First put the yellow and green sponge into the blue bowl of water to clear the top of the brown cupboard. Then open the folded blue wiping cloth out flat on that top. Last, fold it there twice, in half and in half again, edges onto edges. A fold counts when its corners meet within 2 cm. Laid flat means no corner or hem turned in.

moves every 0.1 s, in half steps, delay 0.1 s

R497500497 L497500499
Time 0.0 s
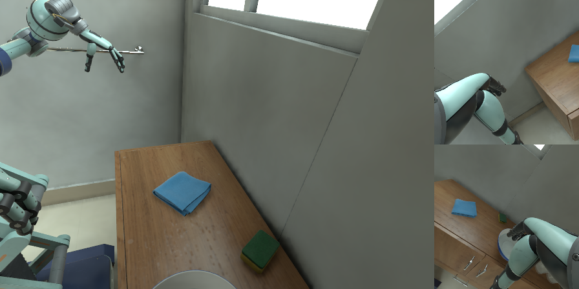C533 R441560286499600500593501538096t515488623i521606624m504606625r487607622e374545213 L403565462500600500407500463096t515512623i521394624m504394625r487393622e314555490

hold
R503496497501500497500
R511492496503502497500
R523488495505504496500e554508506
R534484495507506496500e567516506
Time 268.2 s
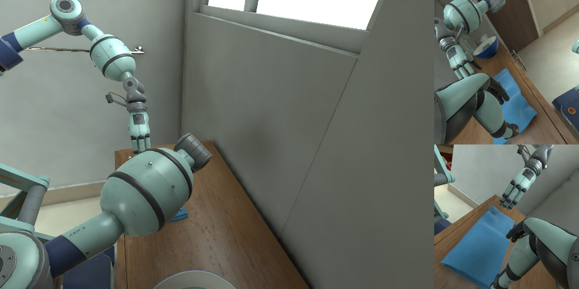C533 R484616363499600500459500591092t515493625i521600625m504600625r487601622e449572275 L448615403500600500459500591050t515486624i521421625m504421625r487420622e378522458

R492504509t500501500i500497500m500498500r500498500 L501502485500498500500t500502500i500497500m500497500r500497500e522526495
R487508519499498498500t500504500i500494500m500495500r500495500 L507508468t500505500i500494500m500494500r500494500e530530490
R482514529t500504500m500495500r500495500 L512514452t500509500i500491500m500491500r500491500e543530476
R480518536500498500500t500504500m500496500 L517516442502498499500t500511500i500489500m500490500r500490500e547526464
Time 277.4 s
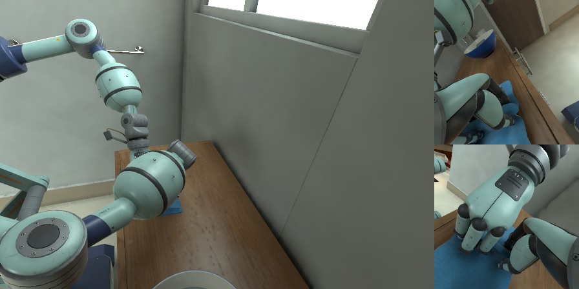C533 R475634383500600500456499590010t515530625i521556626m504555626r487549622e451580290 L458632373501600500456500590012t514470625i521443626m504443625r487447622e398536440

hold
hold
hold
hold
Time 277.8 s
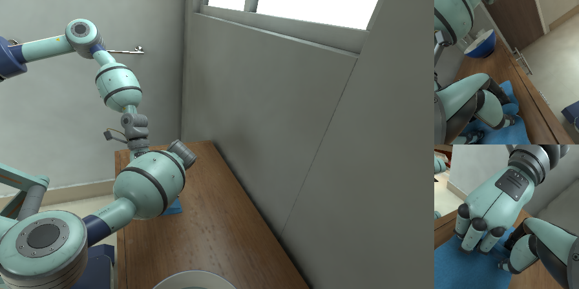C533 R475634383500600500456499590010t515530625i521555626m504555626r487549622e451580290 L458632373501600500456500590012t514470625i521443626m504443625r487447622e398536440

hold
hold
hold
hold
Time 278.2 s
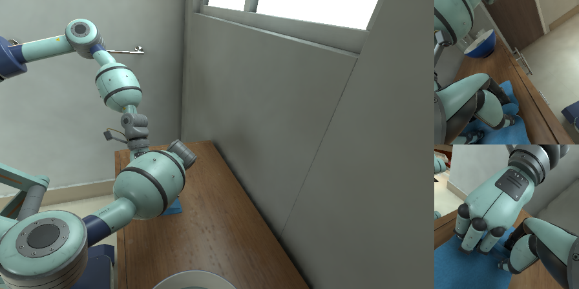C533 R475634383500600500456499590010t515530625i521555626m504555626r487549622e451580290 L458632373501600500456500590012t514470625i521443626m504443625r487447622e398536440

hold
hold
hold
R501486496 L497486499
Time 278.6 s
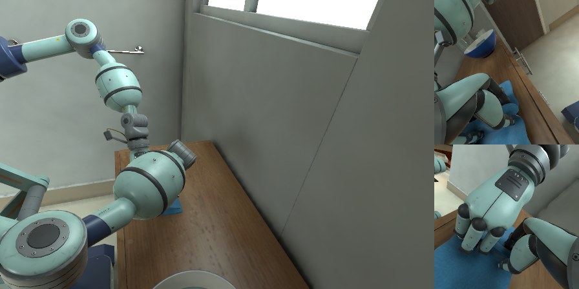C533 R475634383500600500456499590010t515530625i521555626m504555626r487549622e451580290 L458632373501600500456500590012t514470625i521443626m504443625r487447622e398536440

R503466495 L499466498
R505448496 L503448497
R505440496m500498499 L505440496t501494499
R510438497 L509438495
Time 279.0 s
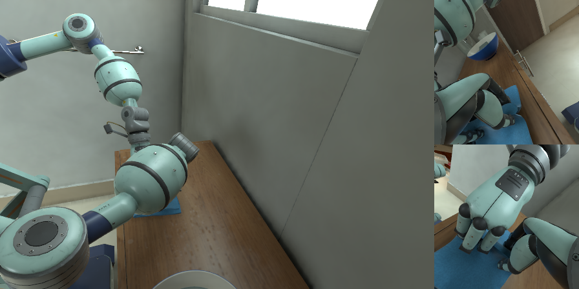C533 R476626383500600500456500590011t516530625i522556627m504556626r487549622e451577289 L459625373500600500456500590012t514470625i522443626m504442625r487447622e396532440

R513440496500502500500 L515442493
R520446496500504500500 L520446491500502500500
R523450495500506500500e504476526 L524450490500506500500
R527450491500506500500e505474528 L529452491500508500500
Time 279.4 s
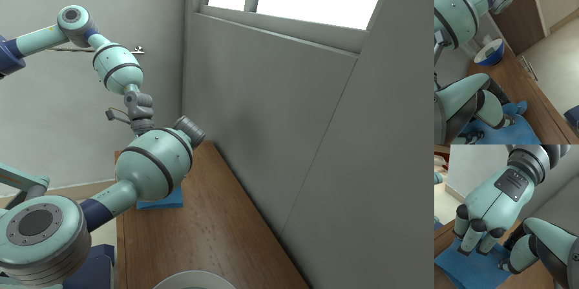C533 R480615382500600500458500591011t516530625i522556627m504555626r487548622e452572290 L463613372500600500457500590012t514470625i522443626m504442625r487448622e394527439

R527452491500506500500e503478528 L527454491500506500500
R523462493500506500500 L524460490500504500500
R518468496 L518468492500504500500
R510482497499502498500 L509482495
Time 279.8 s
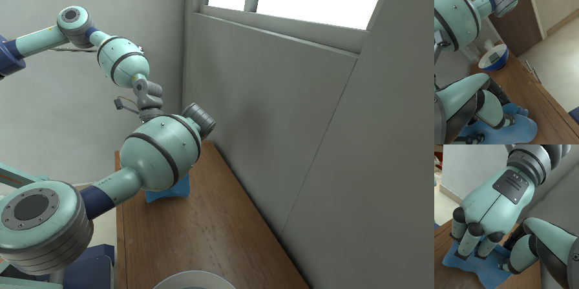C533 R486606381499600500462500592011t515530625i522556627m504555626r487548622e453567291 L469604370500600500462500592012t514470626i522443626m504442625r487448622e396527436

hold
hold
hold
hold
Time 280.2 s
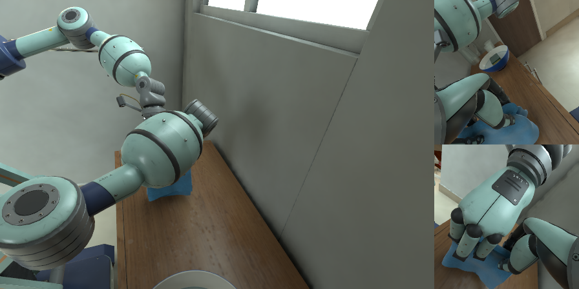C533 R487604381500600500462500592011t515530625i522556627m504555626r487548622e453565292 L470603370499600500462500593012t514470626i522443626m504442625r487448622e396528435

hold
hold
hold
hold
